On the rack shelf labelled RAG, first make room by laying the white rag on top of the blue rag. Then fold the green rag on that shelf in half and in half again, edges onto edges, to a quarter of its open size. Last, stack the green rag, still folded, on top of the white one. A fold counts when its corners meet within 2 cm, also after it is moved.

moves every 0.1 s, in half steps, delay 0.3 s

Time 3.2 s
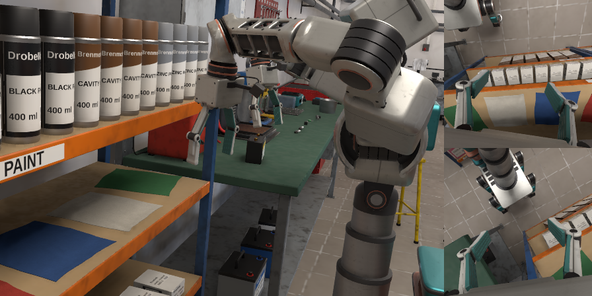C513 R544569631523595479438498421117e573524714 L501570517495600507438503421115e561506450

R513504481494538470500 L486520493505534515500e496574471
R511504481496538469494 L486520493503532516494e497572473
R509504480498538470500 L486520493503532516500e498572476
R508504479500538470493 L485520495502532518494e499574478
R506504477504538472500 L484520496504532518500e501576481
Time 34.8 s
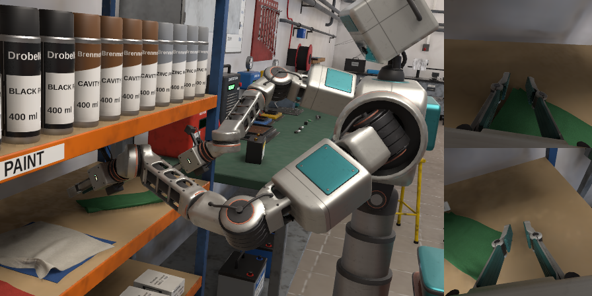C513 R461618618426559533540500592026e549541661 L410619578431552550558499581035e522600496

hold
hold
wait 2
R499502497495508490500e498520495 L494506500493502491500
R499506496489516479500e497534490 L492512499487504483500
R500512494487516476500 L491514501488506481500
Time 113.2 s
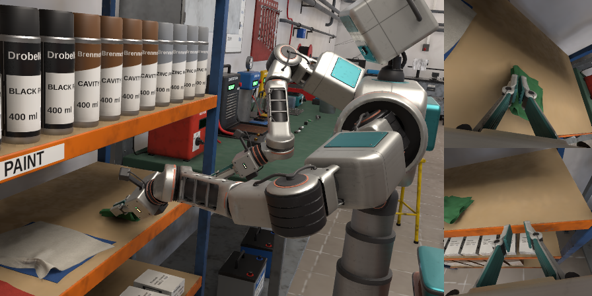C513 R498616611419557514517500599027e554522664 L443620551440551561537450578003e540572451

hold
hold
R464492483501492498500
R428482465501484498500
R397478450501476498500
R386482444499472497500
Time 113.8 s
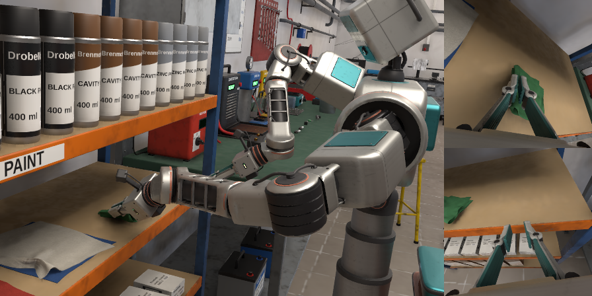C513 R498616611419557514517500599027e554522664 L442621551440551562538450578003e540572451

R386490439499468497500e489540513
R385498437498466499500e488544504
R385502435500464500500e486554497
R384506432499462502500e485560488
R386508433499462502500
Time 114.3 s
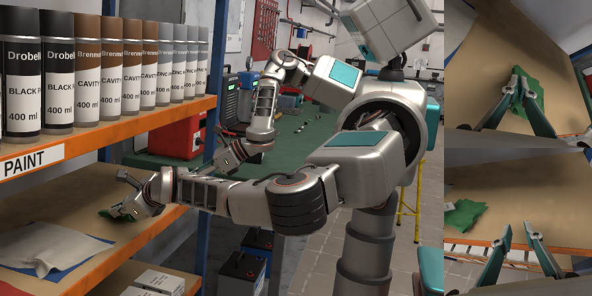C513 R480613602419559503503500600027e552526666 L442621551440551562538450578003e540572451

R389510436499464502500
R407518445499474502500
R430524458
R458522474
R479512486
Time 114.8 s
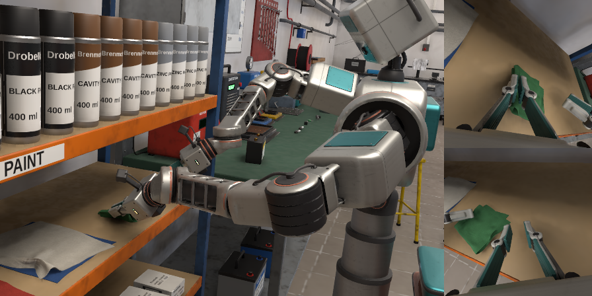C513 R457615589421559483479499598027e549538663 L442621551440551562538450578003e540572451

hold
hold
hold
hold
R499512497
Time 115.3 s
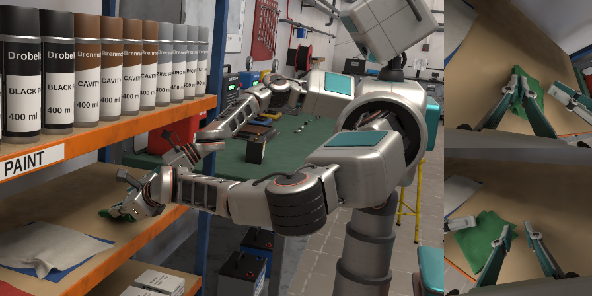C513 R448618583422559478473500596027e548546657 L442621551440551562538450578003e540572451

R499524497
R499530497
R500528500
R500518500
hold
hold
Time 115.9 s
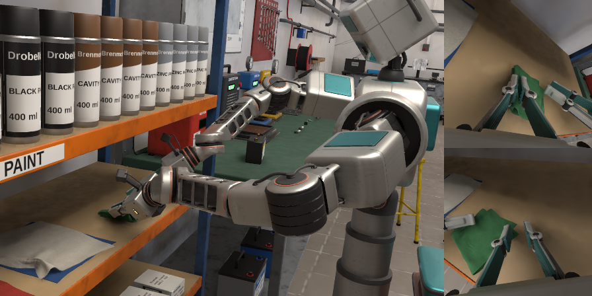C513 R448621583422559478473500596027e548548656 L442621551440551562538450578003e540572451

hold
L501484504
L501468509
L503454514502498501500
R499506502 L504452518
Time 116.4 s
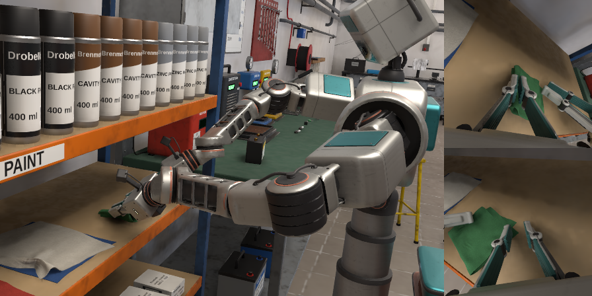C513 R448622583422558478473500596027e548550656 L442621551440551562538450578003e540572451

R493506502 L506450524501498503500
R484506503 L507452528
R478506503e502520494 L504464523
R475506504e500528494
R473506503e501530492
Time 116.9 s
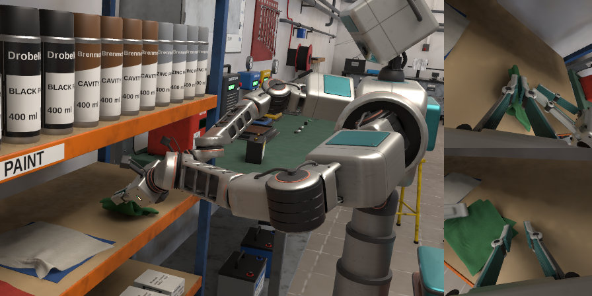C513 R447622583422558478473500596027e548550656 L443612554439550562538450578003e539571451

R475506504e503524492
Re502518494
R490506503
hold
hold
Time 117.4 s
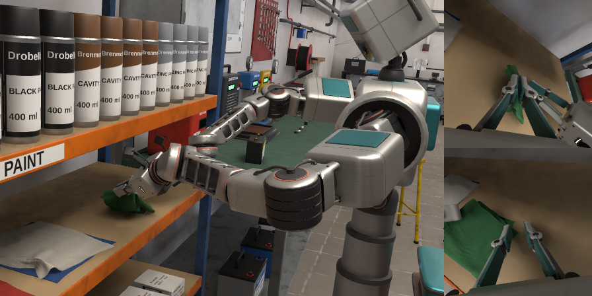C513 R443622583422558478472500596027e548554655 L444608556439550562538450578003e538570452

R497506501
hold
R499496502 L500502500500498500500
R503482503 L501504498500496500500
R524468515501506498500 L503506499500494500500
R555462535500516500500 L505508498500492500500
R586466557500526500500 L509512499500488500500
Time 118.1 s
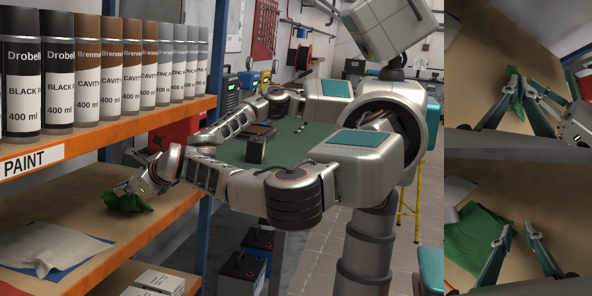C513 R442622583422558478472500596027e548555655 L444608556439550561538450578003e538570452

R604474572500534500500e508426560 L513518498501480498500
R609482582500538500500e511424551 L516526497499472497500
R611488587500538500500e513428541 L521530495499464497500
R593494577500532500500 L522530493499460497500
R560498552501522498500 L522532491500458500500
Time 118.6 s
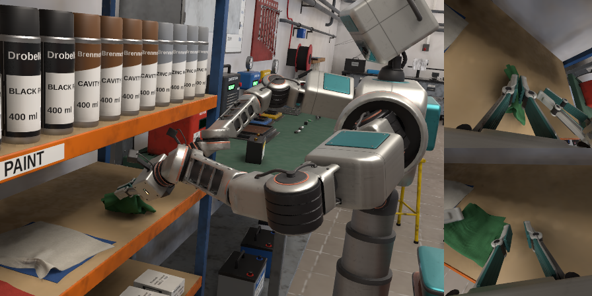C513 R453616591420559487483500599027e549545664 L445610556435550557532450580003e539572452

L521534489500458500500
L522536487502458501500
L519530488502466501500
R502500501 L513518494500478500500
hold
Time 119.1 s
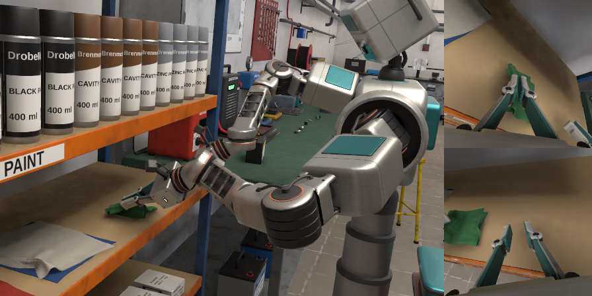C513 R469615603419558502502500600027e550535670 L449617555423551539510450586003e539580455

hold
hold
hold
L499498496500500500511
L501494492500500500525
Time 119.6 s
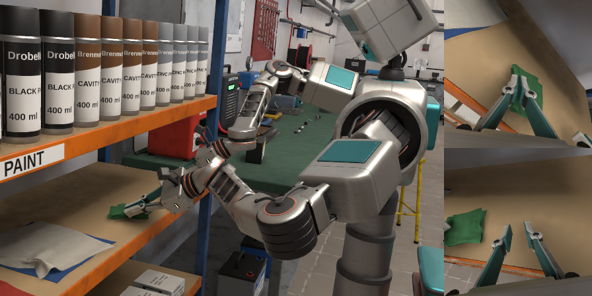C513 R469615604419559503503500600027e550535670 L452620553418551526497450587003e538586458

L500490489
L500486487
L500470487489508502500
L497454490475518504500
L491452501468528507500
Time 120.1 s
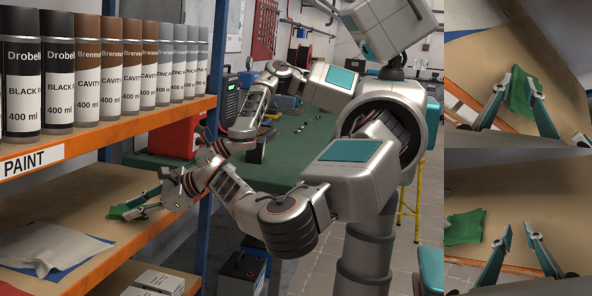C513 R469615604419559503503500600027e550535670 L452619552418551526497450587028e538585458

L482460515468536507497
L475476529471540509500
L470484536475542510495
L468490542477544511500
L467494543476544513500
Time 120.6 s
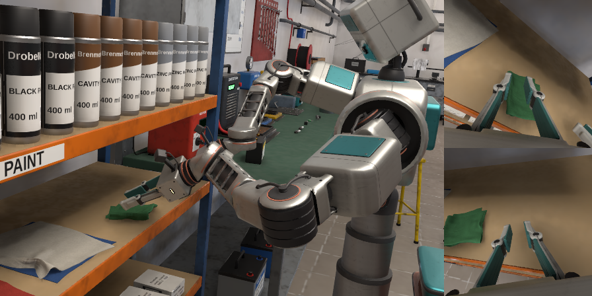C513 R469615604419559503503500600027e550535670 L450612552421553530512466593028e537579456

L468500548476546513500
L470508553478546513500
L472518558482546515500
L477526564484548513500
L478532566486548514500
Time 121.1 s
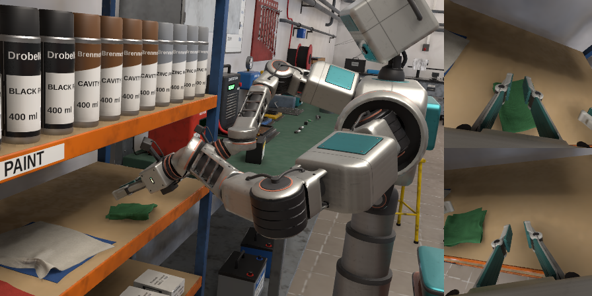C513 R469615604419559503503500600027e550535670 L444611561428554544542484589023e533576458

L479532565486546514500
L485524548490532511500
hold
hold
hold
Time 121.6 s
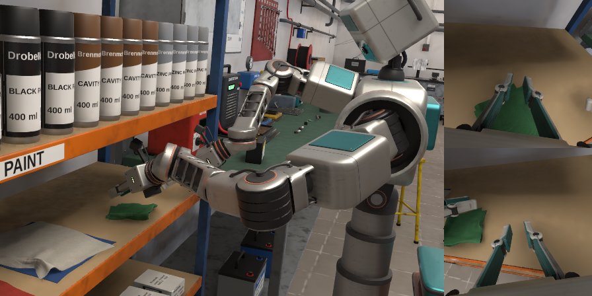C513 R469615604419559503503500600027e550535670 L439616573440553560569497572023e527576465

hold
hold
L499508502499494497497
L499514504497486497495
L498520506496480494500
L496520505496476494500
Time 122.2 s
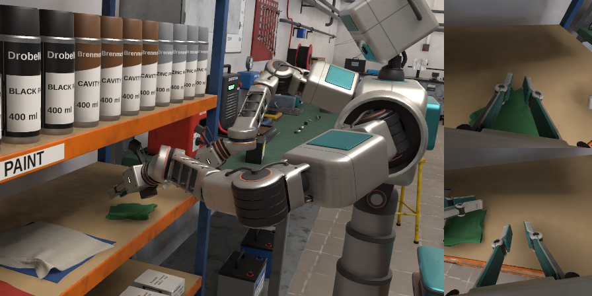C513 R469615604419559503503500600027e550535670 L438617575442553561573500569023e525576467

L497520503495480496500
L497518501496486499500
L497516501498492499500
L499516502
L500512500
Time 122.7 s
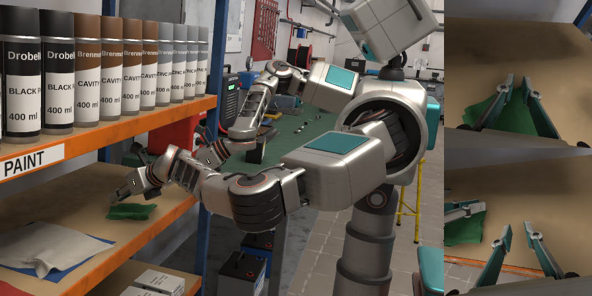C513 R469615604419559503503500600027e550535670 L438621576437557552564500577018e524579470

hold
hold
hold
L500504500500500500492
L503504503
L504506506
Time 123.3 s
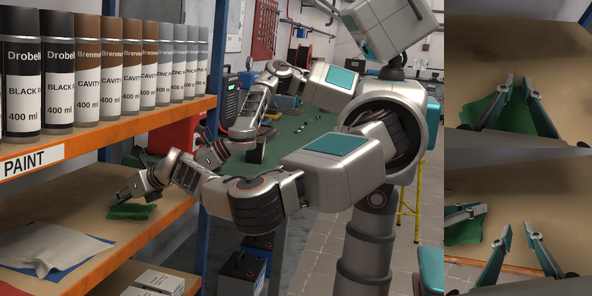C513 R469615604419559503503500600027e550535670 L438623576435557551562500579018e524581472

L506504506499500497495
L506506506
L504504506
L502504505500500500500
L503504503
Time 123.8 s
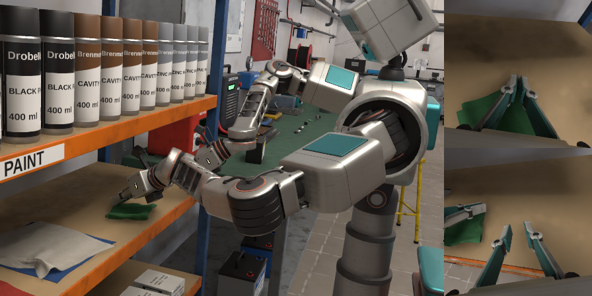C513 R469615604419559503503500600027e550535670 L438623577435557551562500579001e524582472

hold
hold
hold
L500496500
L500488500500500500507
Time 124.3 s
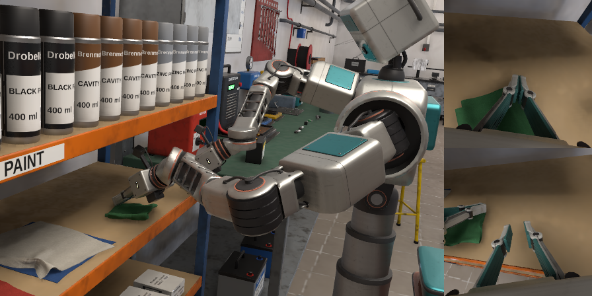C513 R469615604419559503503500600027e550535670 L439623578435557550561500579001e524582472

L501480498500498500500
L502472494500494500515
L505470485502488501500
L508470477503480503511
L509470469503476503500
L509470469502474505500
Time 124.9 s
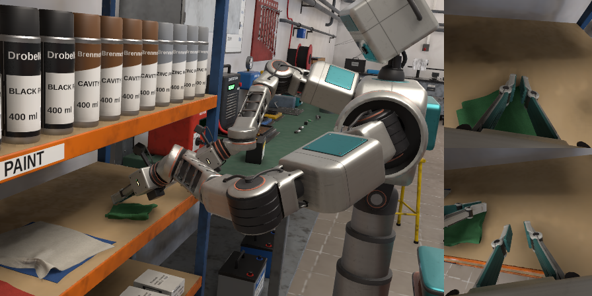C513 R469615604419559503503500600027e550535670 L439621577435557550561500580015e524581472

L506478477
L504488489501490503500
hold
L501500498
hold
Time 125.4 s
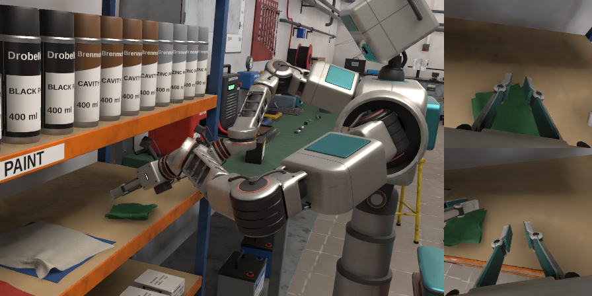C513 R469615604419559503503500600027e550535670 L441615572427555541549500587026e525581470

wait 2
L495508507498514499496
L493516514498530499492
L489522519499542497500
L489522519499546497493
L488522521501548498500
